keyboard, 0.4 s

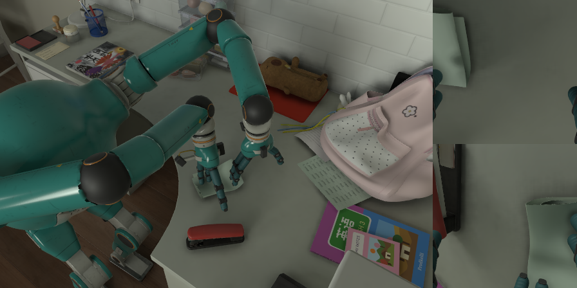R -11 775 556, 14 93 -35, -35 38 86, 126, tips 0 -76 146, 12 74 147, -12 74 146. L 111 779 632, 7 100 4, 92 -8 37, 126, tips 0 75 145, 12 -72 148, -12 -74 146. Camera 829, 0 73 69, 100 1 0

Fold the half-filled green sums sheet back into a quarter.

L> d5 r15 w10 x1
